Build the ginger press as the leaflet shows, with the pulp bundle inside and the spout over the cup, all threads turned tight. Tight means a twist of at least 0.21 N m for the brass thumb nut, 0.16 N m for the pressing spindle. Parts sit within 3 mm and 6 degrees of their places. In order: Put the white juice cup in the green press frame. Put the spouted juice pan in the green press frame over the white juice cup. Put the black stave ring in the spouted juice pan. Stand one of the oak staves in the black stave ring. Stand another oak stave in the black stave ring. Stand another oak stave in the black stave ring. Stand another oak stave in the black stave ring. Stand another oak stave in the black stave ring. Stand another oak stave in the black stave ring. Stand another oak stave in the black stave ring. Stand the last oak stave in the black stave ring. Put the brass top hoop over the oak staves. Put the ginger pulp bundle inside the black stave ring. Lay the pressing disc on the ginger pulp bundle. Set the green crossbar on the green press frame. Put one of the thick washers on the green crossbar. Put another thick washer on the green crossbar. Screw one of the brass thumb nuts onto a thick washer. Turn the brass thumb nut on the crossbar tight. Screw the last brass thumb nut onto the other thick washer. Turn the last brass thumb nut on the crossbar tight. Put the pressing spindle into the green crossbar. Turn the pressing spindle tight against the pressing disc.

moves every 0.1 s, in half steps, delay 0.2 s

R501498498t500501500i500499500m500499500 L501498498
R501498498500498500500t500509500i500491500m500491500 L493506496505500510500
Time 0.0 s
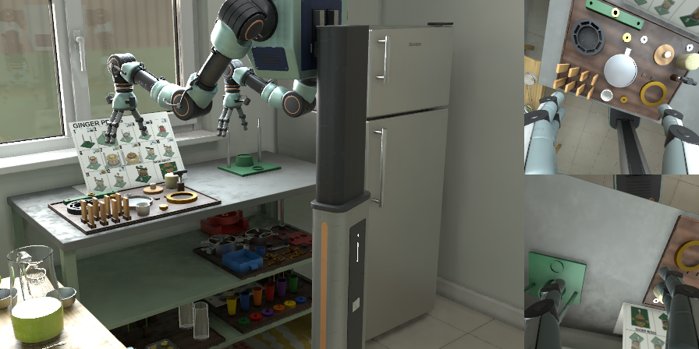C515 R470605822500600500442500418126t500425646i512574647m488574647e532572778 L386593738500600500558500582126t500575645i512426647m488426647e447559692

R503498497500496500500t500512500i500488500m500488500 L475516495512498520500
R504500495500492500500t500511500i500489500m500489500 L464522490518496531500
R504504495502492501500t500508499i500490499m500490499 L459518489523496538500
R504506495502490501500t500506500i500489500m500489500 L458512485525498545500
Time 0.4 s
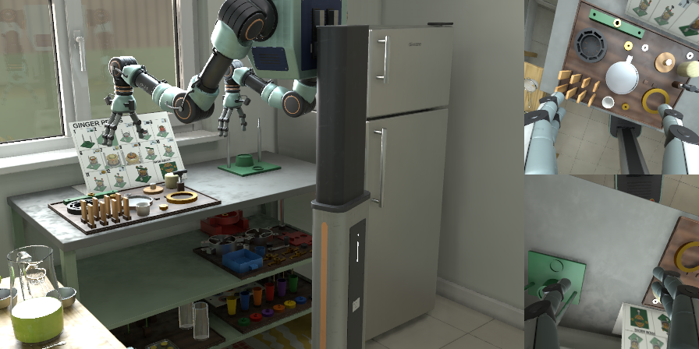C515 R470605822500600500444500417111t500435646i512563647m488563647e532572778 L382595737491600505557501582126t500575645i512426647m488426647e448561690

R504508495500488500500t500506500i500489500m500489500 L457498482526498550500
R504510495500486500500t500506500i500488500m500488500 L460480476529498559500
R505514494500486500500t500507500i500489500m500489500 L467460474532500564500
R505516494500484500500t500508500i500489500m500489500 L480434470534504568500
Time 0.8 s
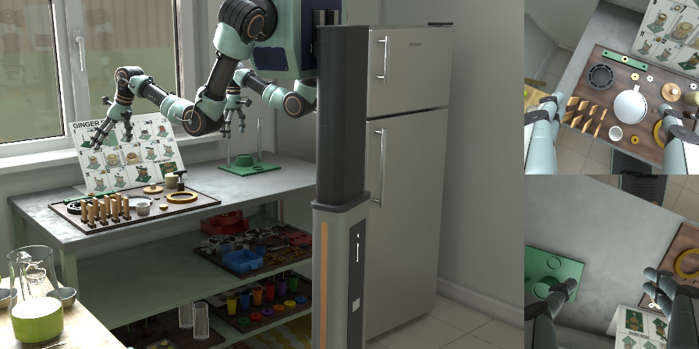C515 R470606821500600500451500413091t500443646i512551647m488551647e532572777 L372596735460589521554504584126t500575645i512426647m488426647e456569681

R506518492500480500500t500508500i500489500m500489500 L497412469536508569500
R506518492500480500500t500509500i500495500m500495500 L517394470534510571500
R506520492502480501500t500509500i500496500m500496500 L536384473533510567500
R505518494502482501500t500509500i500498500m500498500 L546384476529510559500
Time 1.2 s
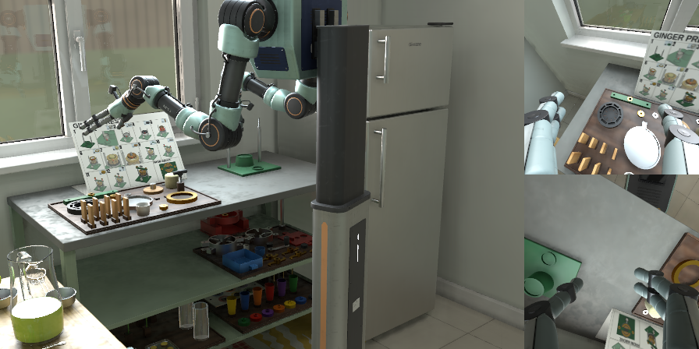C515 R471610820500600500462500407069t500452646i512538647m488538647e534573776 L368582730427554541554510584126t500575645i512426647m488426647e469577664

R504518495500482500500t500499500 L551394480524512549500
R504514495500484500500t500508499i500491499m500491499 L551410483520510541500
R504514495500488500500t500504500i500499500m500499500 L547424485517510533500
R504510495500490500500t500512498i500492498m500492498 L544434488515508526500
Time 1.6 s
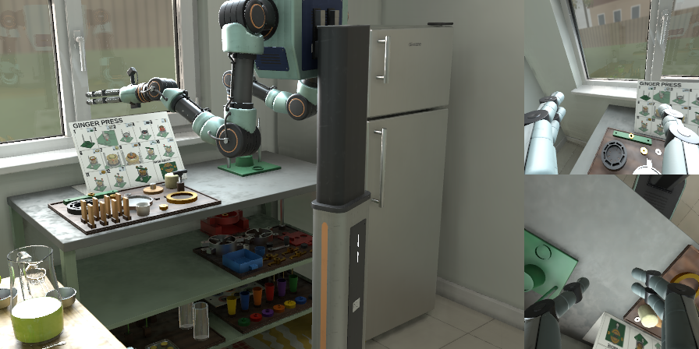C515 R472614819500600500473500404059t500460646i512536647m488536647e535574774 L376560726417518553555515582126t500575645i512426647m488426647e483579650

R504508495500490500500t500501500i500503500m500503500 L542442488513508524500
R503504497 L532458490511506517500
Ri500505501m500505501 L515480494
hold
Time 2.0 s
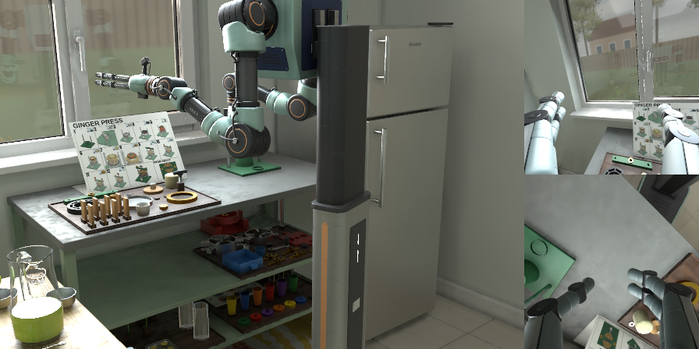C515 R472617818500600500482500402047t500467645i512531646m488531646e536575773 L386545723419493559557518580126t500575645i512426647m488426647e489578642

hold
hold
hold
L504498498
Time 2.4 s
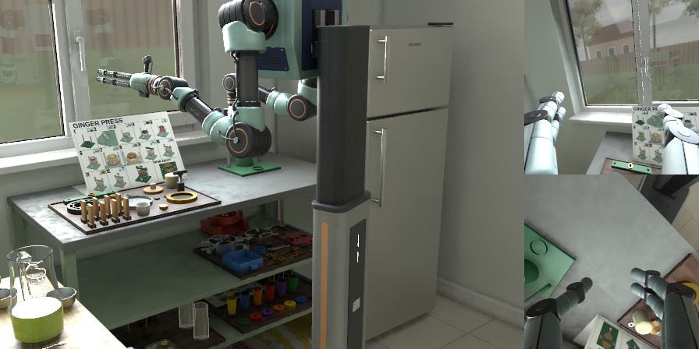C515 R472617818500600500482500402053t500464645i512535647m488535647e536575773 L386544723420491559557517580126t500575645i512426647m488426647e490578640

R505496497 L505496497
hold
hold
hold
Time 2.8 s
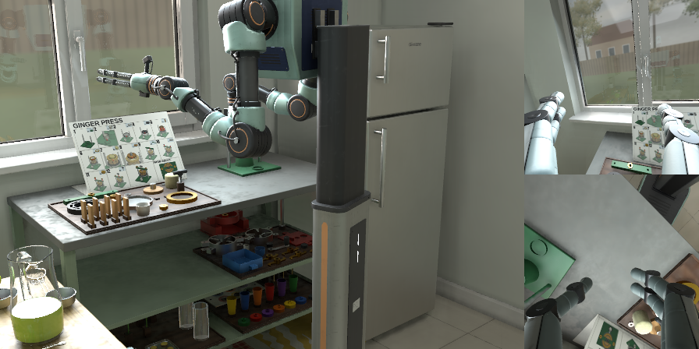C515 R472616818500600500482500402053t500464645i512535647m488535647e536575773 L387543723420491559557517580126t500575645i512426647m488426647e490578640

B500500501
B501501507
R501498498 B502504518
B503506530
B504509542
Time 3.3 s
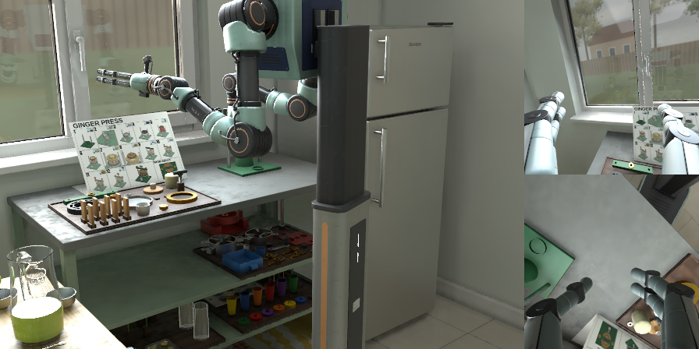C515 R471616817500600500483500401053t500464645i512535647m488535647e536575773 L386543721419491558556518581126t500575645i512426647m488426647e490578640

L498500493500500500500 B505511553
B506513562
B506515571
B507516577
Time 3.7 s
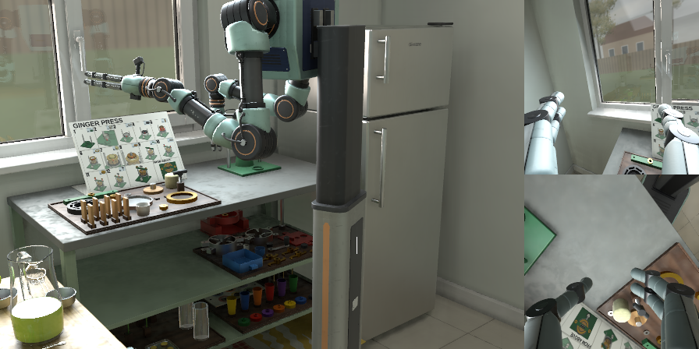C515 R452617806500600500496500400053t500464645i512535647m488535647e524575771 L380543700412492548546518587126t500575645i512426647m488426647e494578634

B507517581
B507516581
B507517582
B507517581
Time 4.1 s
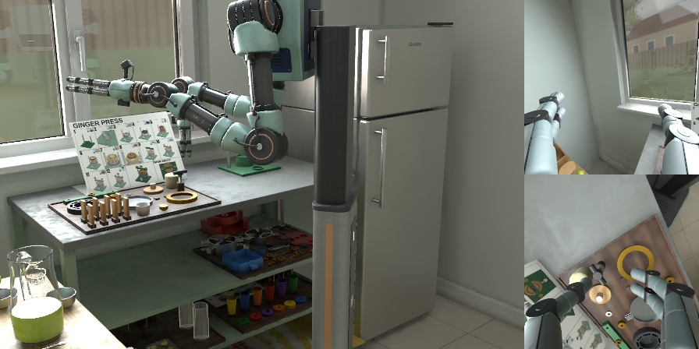C515 R424616781500600500518500402053t500464645i512535647m488535647e502575763 L377543662404492527525518595126t500575645i512426647m488426647e502578622

B507516578
B506514571
B506513562
B505511553
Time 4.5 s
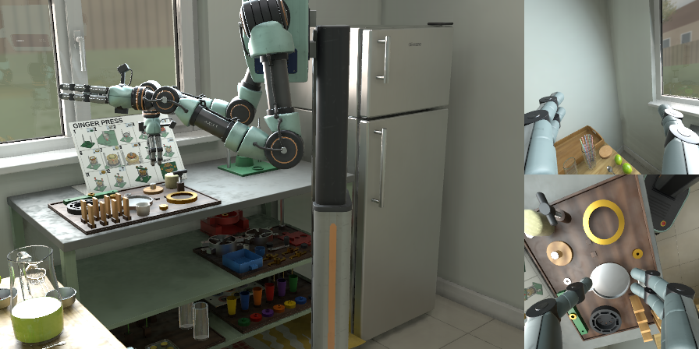C515 R401616749500600500540500408053t500464645i512535647m488535647e481575749 L383543623400492505503518598126t500575645i512426647m488426647e514577612

B505509544
B503506532
B502504520
hold
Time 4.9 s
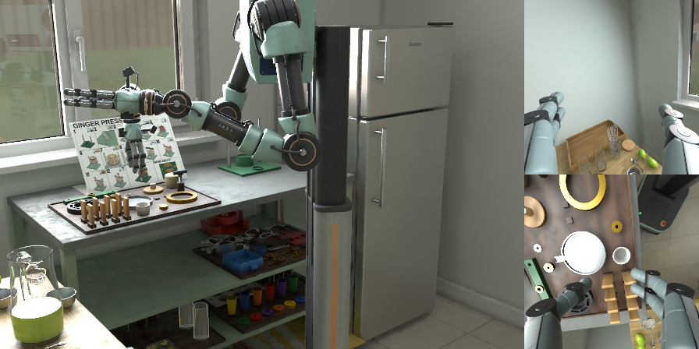C515 R391616727500600500552500415053t500464645i512535647m488535647e469575738 L391543599401491491489518598126t500575645i512426647m488426647e523577607

hold
hold
hold
hold
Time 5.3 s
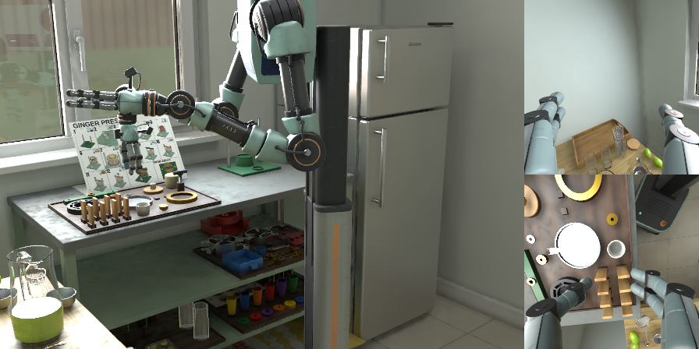C515 R390616724500600500554500416053t500464645i512535647m488535647e467575735 L393543596401491488487518598126t500575645i512426647m488426647e525577606

hold
hold
hold
hold
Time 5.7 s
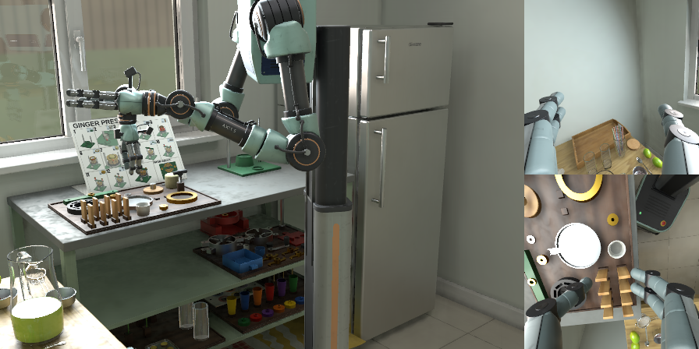C515 R390616724500600500554500416053t500464645i512535647m488535647e467575735 L392543596401492488487518598126t500575645i512426647m488426647e524578607

R513528503500476500500
R523562504500452500500
R533592504500432500500
R534600503500428500500
R531590503500442500500
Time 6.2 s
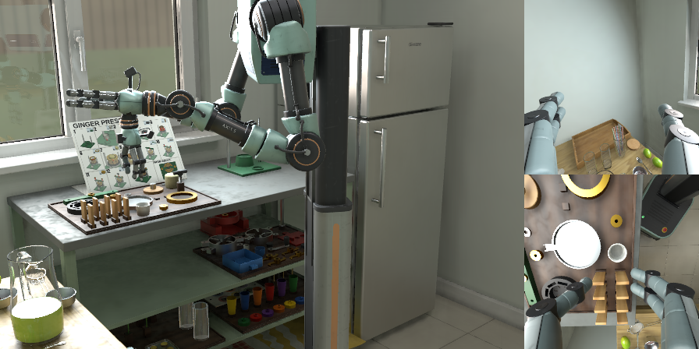C515 R391620724500600500563500422053t500464645i512535647m488535647e470576735 L392543596401492488487518598126t500575645i512426647m488426647e524578607

R521568502500462500500
R509538502499480502500
hold
hold
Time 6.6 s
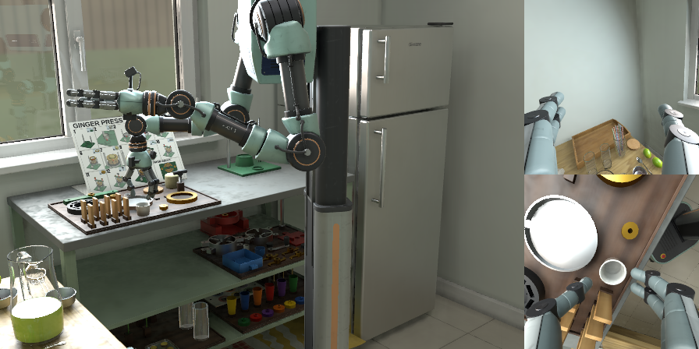C515 R397641725501600500591500458053t500464645i512535647m488535647e476577735 L393543596401491488487518598126t500575645i512426647m488426647e524578607

hold
R503514500502500501500
R503530500
R503532500
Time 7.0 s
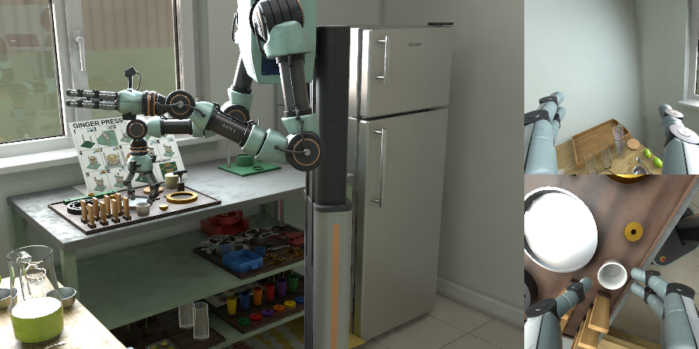C515 R397642725500600500592500461053t500464645i512535647m488535647e476577735 L392543596401492488487518598126t500575645i512426647m488426647e524578607

R502524501
R502516501
hold
R502500501
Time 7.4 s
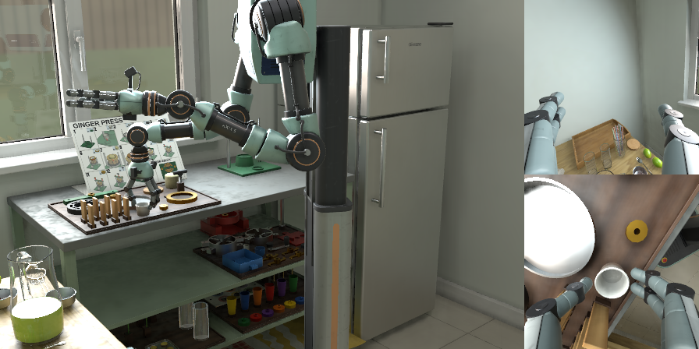C515 R397648725500600500592500461053t500464645i512535647m488535647e475577735 L393543596401492488487518598126t500575645i512426647m488426647e524578607

hold
Rt500508500i500491500m500491500
Rt500512500i500488500m500488500
Rt500509500i500492500m500492500
Rt500504499i500497499m500497499
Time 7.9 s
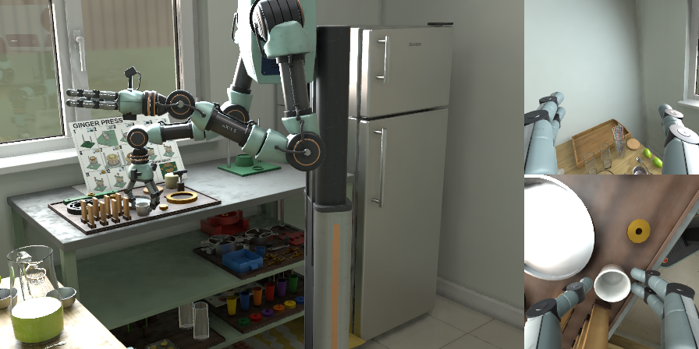C515 R397650725500600500592500461051t500466645i512533647m488533647e475577735 L393543596401491488487518598126t500575645i512426647m488426647e524578607

Rt500508497i500495498m500493498
Rt500514496i500491497m500489497
Rt500514496
Rt500514496i500490498m500487497
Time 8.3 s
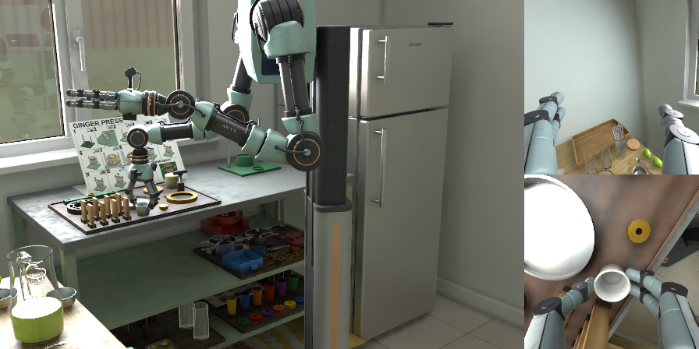C515 R397649725500600500592500461040t500471646i512527647m488528647e475577735 L393543596401492488487518598126t500575645i512426647m488426647e524578607

Ri500489498
hold
Rt500514496
R503492500
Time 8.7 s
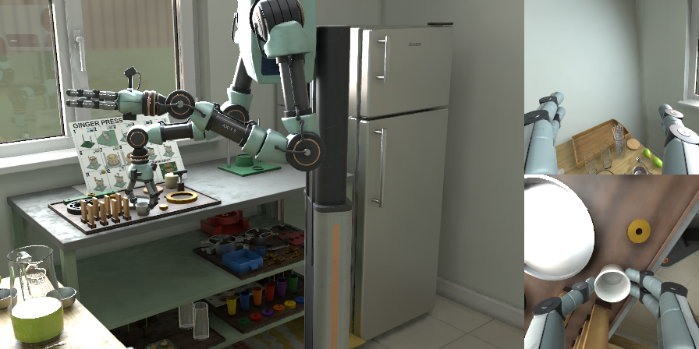C515 R397650725500600500592500461038t500472645i512526646m488528647e475577735 L393543596401491488487518598126t500575645i512426647m488426647e524578607

R503482500
R503470503
R506460508500502500500
R518452523
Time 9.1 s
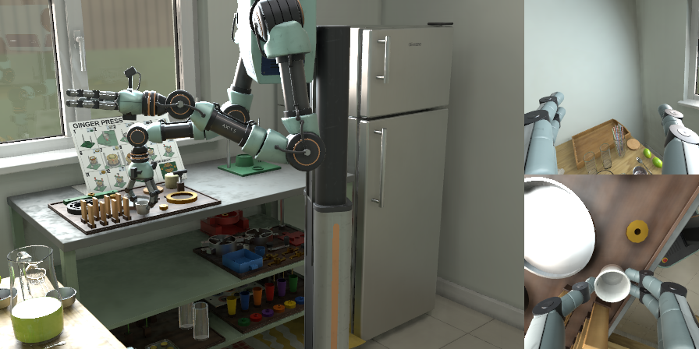C515 R397648725500600500592500461037t500472645i512526647m488528647e476577735 L392543596401492488487518598126t500575645i512426647m488426647e524578607

R530450541497504500500
R547456566496506499500
R560466587497508497500
R571476602498508496500
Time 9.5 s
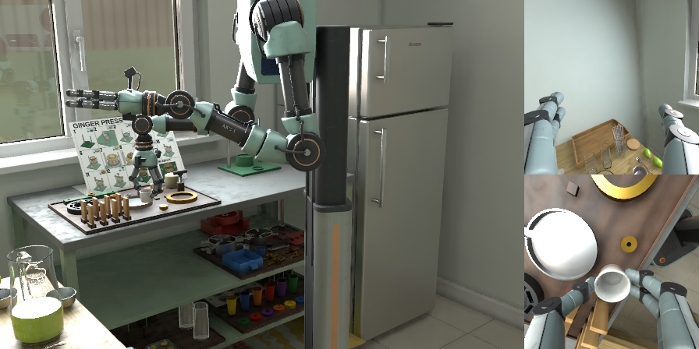C515 R401638731499600499591500459037t500472645i512526647m488528647e480578740 L392543596401491488487518598126t500575645i512426647m488426647e524578607

R574484604498508496500
R574490604498508496500
R574492604500508494500
R571494596501506493500
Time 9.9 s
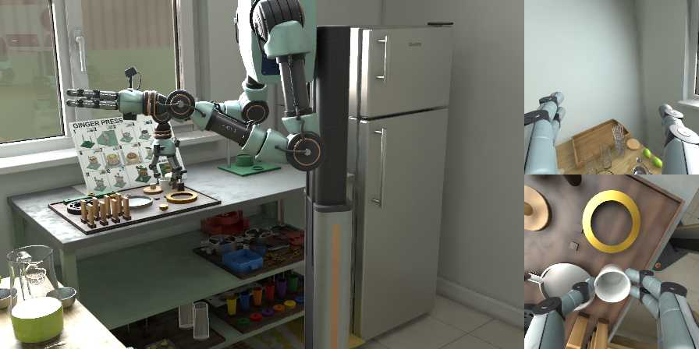C515 R414634748501600498589498455037t500472645i512526647m488528647e491573764 L393543596401491488487518598126t500575645i512426647m488426647e524578606

R564494588502506494500
R554494572501504496500
R543496557501504496500
R528496535
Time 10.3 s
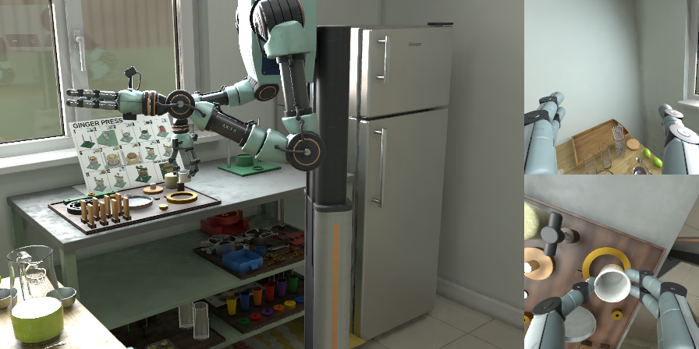C515 R429633770505600499586495450037t500472645i512526647m488528647e500557789 L393543596401491488487518598126t500575645i512426647m488426647e524578606

R514496514
R506496502501500498500
R501498498
hold
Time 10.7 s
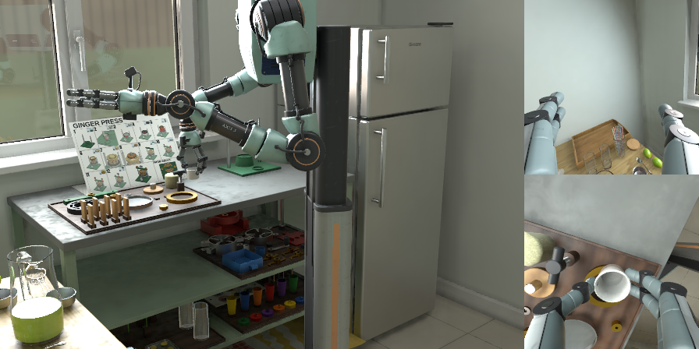C515 R434633777507600499586494449037t500472645i512526647m488528647e501545799 L393543596401491488487518598126t500575645i512426647m488426647e524578607

hold
hold
B500499499
B496492489
B490481472
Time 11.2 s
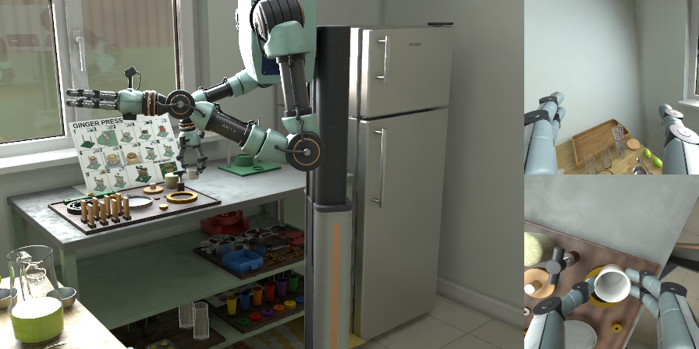C515 R434633777507600499586493449037t500472645i512526647m488528647e501546799 L392543596401492488487518598126t500575645i512426647m488426647e524578607

B484469454
B481464445
B481465447
R503500505499500502500 B485472458
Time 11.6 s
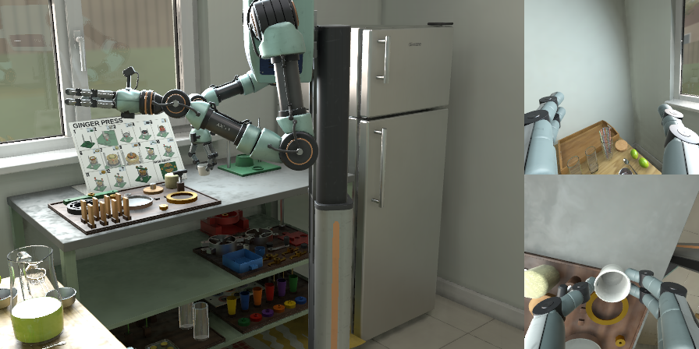C515 R446632792508600499581494441037t500472645i512526647m488528647e512546807 L388544615400492497496517598126t500575645i512426647m488426647e522577613

B492485477
hold
hold
hold
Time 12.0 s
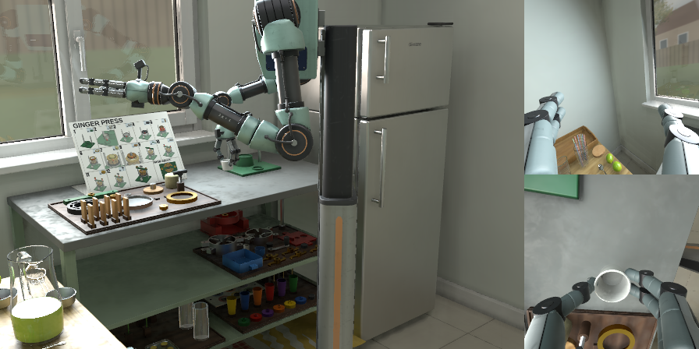C515 R463633812506600497574493433037t500472645i512526647m488528647e532545819 L389542643401491507505518598126t500575645i512426647m488426647e519578626

hold
hold
hold
hold
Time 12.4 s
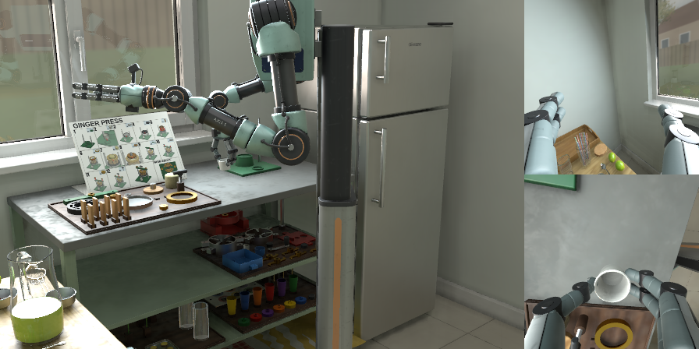C515 R461632808507600498575494434037t500472645i512526647m488528647e531546818 L386544638401492507505517598126t500575645i512426647m488426647e519578625

hold
hold
hold
R514504533500506500500
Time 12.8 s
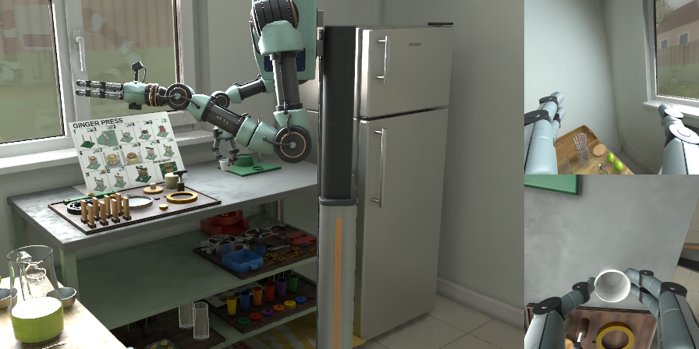C515 R462633810507600498574493434037t500472645i512526647m488528647e531545819 L388543640401491507505518598126t500575645i512426647m488426647e519578626

R530512570498512499500
R544518597498518496500
R547520608500522497500
R552518612501526498500
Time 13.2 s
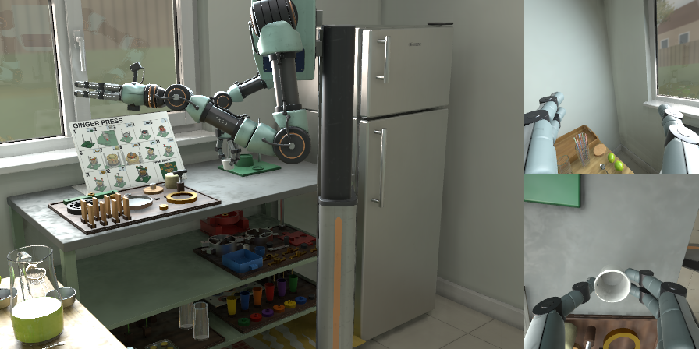C515 R465634818508600497571493430037t500472645i512526647m488528647e531540822 L387543639401491507505518598126t500575645i512426647m488426647e519578625

R553514610503528500500
R556512613503530500500
R556512610504530501500
R559510607506530505500
